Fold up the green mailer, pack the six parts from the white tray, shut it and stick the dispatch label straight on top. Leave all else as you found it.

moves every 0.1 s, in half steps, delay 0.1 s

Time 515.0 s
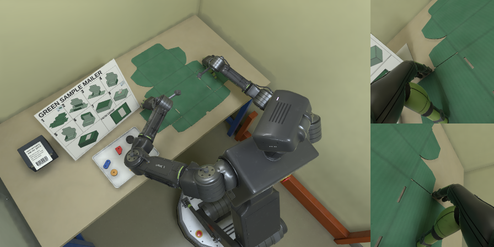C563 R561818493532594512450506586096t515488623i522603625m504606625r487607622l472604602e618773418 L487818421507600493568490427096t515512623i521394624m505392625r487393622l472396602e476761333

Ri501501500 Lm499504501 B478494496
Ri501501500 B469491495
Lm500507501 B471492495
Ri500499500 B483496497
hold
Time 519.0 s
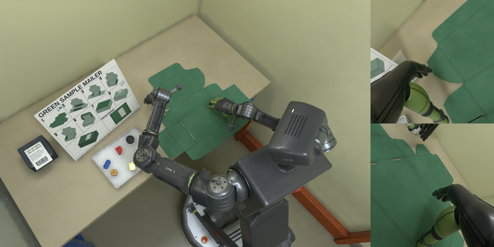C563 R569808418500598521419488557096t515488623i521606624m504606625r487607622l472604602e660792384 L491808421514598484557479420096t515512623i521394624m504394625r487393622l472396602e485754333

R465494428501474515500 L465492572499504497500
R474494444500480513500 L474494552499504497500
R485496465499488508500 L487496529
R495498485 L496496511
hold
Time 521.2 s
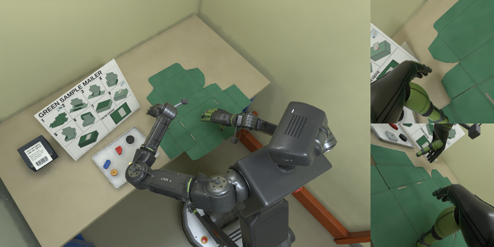C563 R559807401483597519411477539096t515488623i521606624m504606625r487607622l472604602e661794379 L495808405509599489559486420096t515512623i521394624m504394625r487393622l472396602e478756316

L527520433501498503500
L518534457500498500500
L511534481500498500500
L505526493
L503522499
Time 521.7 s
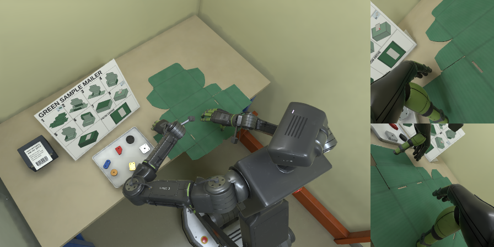C563 R559807401483597519411477539096t515488623i521606624m504606625r487607622l472604602e661794380 L503815387507599492562490422096t515512623i521394624m504394625r487393622l472396602e477760304

L503520499
L503510499
hold
Lm500499501
Lm500498501
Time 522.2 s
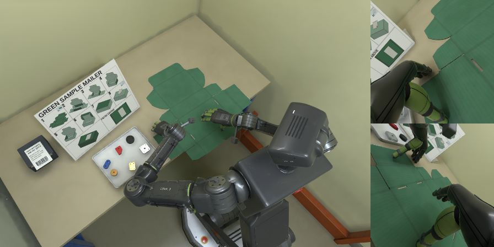C563 R560807401483597519411477539096t515488623i521606624m504606625r487607622l472604602e661794379 L503818387506600493562491422096t515512623i521394624m504395625r487393622l472396602e478761304

L504508495
L509506488e496494499
L516502480
L519502477496498499500
L522502476496496499500
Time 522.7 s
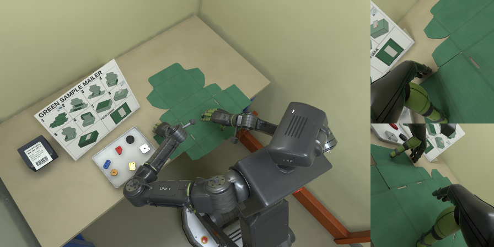C563 R559807401483597519411477539096t515488623i521606624m504606625r487607622l472604602e661794379 L504818385506600493562491422096t515512623i521394624m504390625r487393622l472396602e478760303

L523500477497494497500m500504501
L523500479497494497500m500505501
L514502486m500505501
Lm500505501
L504502495498500499500m500505501
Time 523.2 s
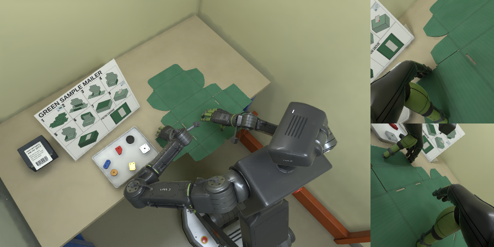C563 R560807401483597519411477539096t515488623i521606624m504606625r487607622l472604602e661794380 L509818381507600493566491425096t515512623i521394624m504391625r487393622l472396602e478762302

Lm500506501
Li500501500m500506501
Lt500495501i500505501m500504500r500506500l500504502
L508502490t500489501i500514501m500501500r500512500l500509505
L511502487t500485501i500515501r500512500
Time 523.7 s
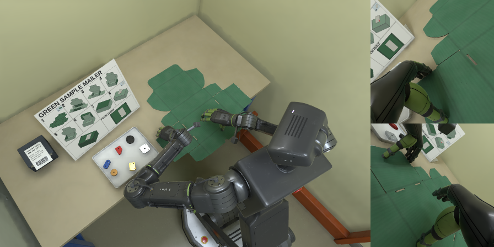C563 R559807401483597519411477539096t515488623i521606624m504606625r487607622l472604602e661794380 L509818381506600493566491425096t515509624i521397625m504394625r488397622l472398604e478762302

L510502489t500492501i500505501m500504500r500504500l500503502
L504498495t500491501i500504501m500509501r500503500l501503501
L496478505t500491501i500505501m500510501r500503500l501503501
L489456519t500491500i500506500m500507500l500502501
L476458549497504497500t500492500i500505500m500505500r500503500l499500500
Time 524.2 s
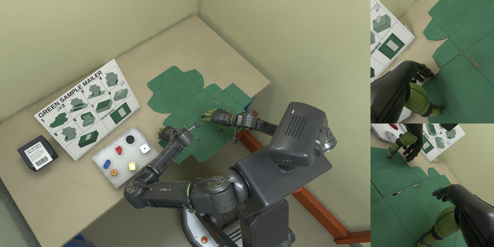C563 R559807401483597519411477539096t515488623i521606624m504606625r487607622l472604602e661794379 L510816380507599493566490425074t515494625i521409626m504401626r488407622l473408608e478761302

L466472577495506496500t500492499i500505500m500505500
L460482592496506494500t500507499i500498499m500505500r500502500e507486562
L459488594496506494500m500505500e510484565
L459488596498506495500m500503500
L459488594497506497500i500499500
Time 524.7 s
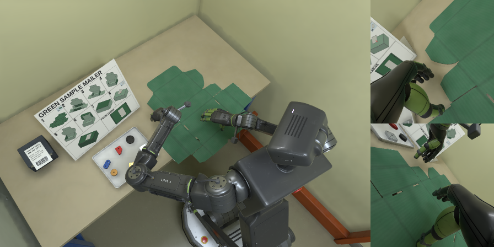C563 R559807401483597519411477539096t515488623i521606624m504606625r487607622l472604602e661794379 L498809402511599487561483422068t515493624i521411625m504410625r488410622l472408608e479757316

L459490594497506497500
L459490594499506496500
L461490590499506496500
L463490584497506497500
L470492570498506499500
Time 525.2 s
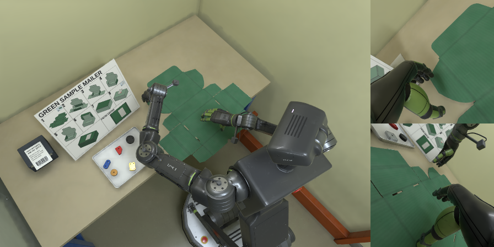C563 R559807401483597519411477539096t515488623i521606624m504606625r487607622l472604602e661794379 L487807428516597483555477420070t515495624i521411625m504411625r488410622l472408608e487753337

L479494552500504500500
L488496527
hold
L499498497
hold
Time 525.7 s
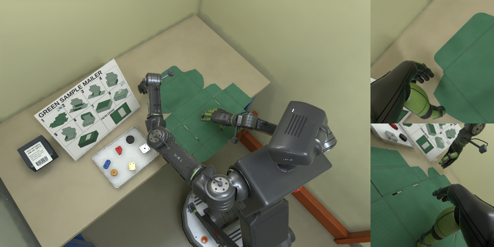C563 R560807401483597519411477539096t515488623i521606624m504606625r487607622l472604602e661794379 L482807438516597482553476419070t515495624i521411625m504411625r488410622l472408608e497748351

R501500498502498501500t500504501i500496501m500495500r500495500l500497502 L501500496
R504516499503494503500t500512501i500488501m500488500r500488500l500491505 L505504487498496499500
R507536498505492504500t500513501i500486501m500488500r500488500 L506508477497492497500
R507540498505494504500t500513500i500488500m500488500r500488500l501491504 L505506481
R505534498503498503500t500508500i500494500r500494500l501492503 L501500492500498500500
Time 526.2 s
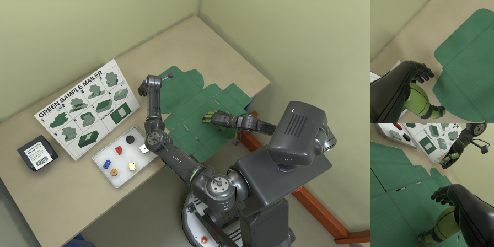C563 R560811401481596521410475535081t515498624i521594626m504596625r488596622l472597606e665793378 L483808435517597481555475420070t515495624i521411625m504411625r488410622l472408608e495750348

R503530499503500503500t500508500i500496500m500497500r500493500l500493502
R505528498t501519500i500490500m500494500r500495500l500495501
R505528498501500503500t502530497i499485499m500491499r500496500
R506528496503500503500t502531496i499485499m500491499
R503528499t503524497i500493499m500491500
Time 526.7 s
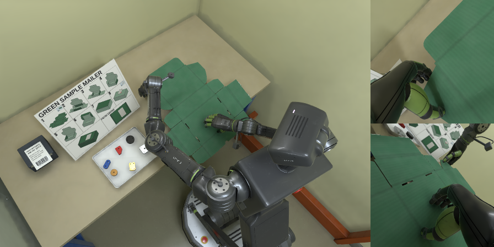C563 R562818400478595523410471533053t514513624i521578625m504585625r488586622l472587609e669794375 L483808434518597481556475421070t515496624i521411625m504411625r488410622l472408608e495750348

R501526504t501504499i501500500m500498500 L500502500
Rt501490502i501504501m500503501 L510502502499500497500
Rt500488502i500505500 L522502499495500496500
Rt500487503 L530502500493500495500e506494507
Rt500486502i500507500m500504500 L528502500495500496500
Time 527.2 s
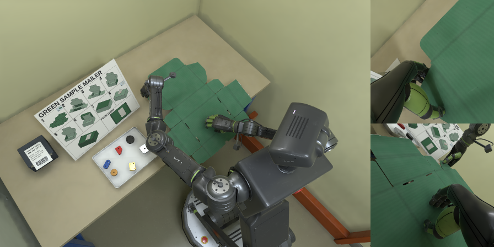C563 R562819400476594524411469533037t515526622i521576625m504580625r488585622l472587609e670794373 L486808434519596480555473421070t515496624i521411625m504411625r488410622l472408608e496750348

R497524508491500490500m500504501 L519500501497500497500
R495524513482500480500t500486502 L513502500
R494524517475502474500i501506501 L508500501i502506502
R494524517475502474500 L506498500500502500500i502507501
R496526516476500472500 L506496500i502509501
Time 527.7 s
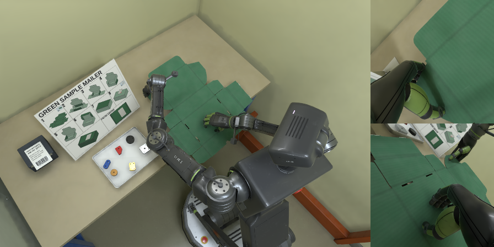C563 R560818401487599511408484535041t516520623i521576624m504578624r488585622l472587609e664793380 L489807434521595478556470423073t515496624i520405625m504411625r488410622l472408608e496749350

R499526515476500472500 L506494500502502501500i501509501
R504524512475502474500 L506492502i501507501
R507520509475502474500 L504492501
R505516510476502472500t498497500i499508501m500504502r500497500l500498500
R502514511478502473500t499497499i499512501m499507502r500499500l500499500 L504496501i501501500
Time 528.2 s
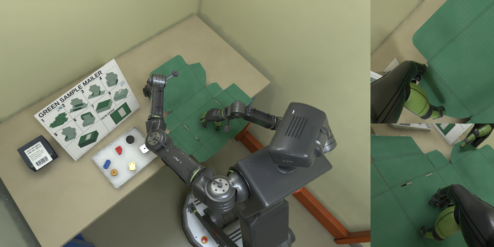C563 R559817402507599490407510535050t515512625i522576624m505578623r488585621l472587609e651790389 L490806434521595479556471422068t515496624i521414626m504411625r488410622l472408608e495749349

R505516508484502479500t500498500i499512501m499509503r499500501l500501500
R509518505t500498500i500513501m499511503 Li501500500
Ri500514501m499512503r498502501 Li500499500
Ri500514500m499513502r498502501
R507522505t500506500i500500501m499501503r498496501l500495500 Li500499500
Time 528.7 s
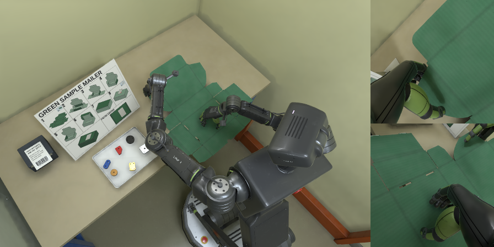C563 R558816403515597483408520534055t515509624i521579626m504579624r488584621l472587609e645788393 L490806434521595479555471422069t515496624i521412626m504411625r488410622l472408608e495749349

R491522512i500496500m499498501r499495501
R473524520i500495500m500497501r499495500l500496500
R471524521t500505500i500495500m500497501r499496501l500496500
R475522516t500504500i500499501m500499502r499497501l500496500
R488520509t500504500i500501502m500500503r500498502l500496500
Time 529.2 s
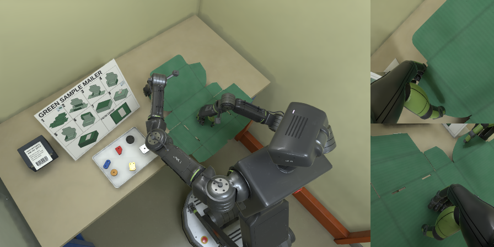C563 R552817406517597482409522534032t515517624i521562623m504565622r488568619l472580609e639787394 L490806434521595479555471422070t515496624i521410625m504411625r488410622l472408608e495749349

R499516504t500505500i500502502m500501503r499500503l500496500 L503498499502500501500
Rt500505500i500503503m499502504r500501503l500496500 L503492497504492499500
Rt500506500i501502502m499502503r499500502l500496500 L507486494510484497500i500501500
Rt500506500i501502502m499501503r499499502l500495500 L512476490514480497500
Rt500506500i501501502m500501503r499499502l500495500 L514468486516482497500
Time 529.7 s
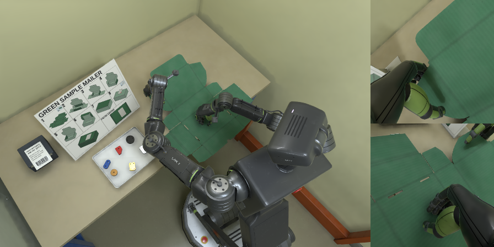C563 R550818407517597482409522534017t515524624i521555623m504557622r488560620l472574609e637787395 L491804434524596485561474425070t515496624i521410625m504411625r488410622l472408608e493750346

Rt500506500i500501502m500500503r500499502l500495500 L514462484514488497500i499502501
Rt500506500i500500502m500500503r500498501l500495500 L514460480511496500500
Rt500506500i500499502m500499503r500497501l500495500 L514462480508502501500
Rt500506500i500499502m500499503r500497501l500495500 L514466484508504501500i500503500
Rt500505500m500499502r500497501l500494500 L510478491
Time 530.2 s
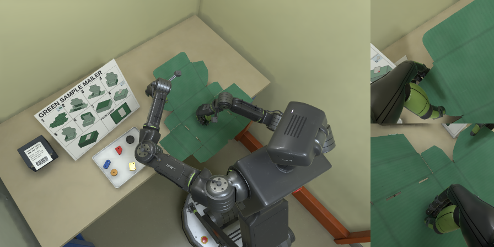C563 R550818407517597482409522534004t515532625i521550624m504552623r488555621l472567609e637787395 L494795430525597497566481427070t515496624i520410626m504411625r488410622l472408608e486751337

Rt500505500m500499502r500498501l500494500 Li501503500
Rt500506500l501494500
Rt500507500l501494500
R510514497500500500500t500506498i500502500l500494500 L505494498i500502500
R510514495506504507500t501514495i500498499m499500500 L518482485503502497500
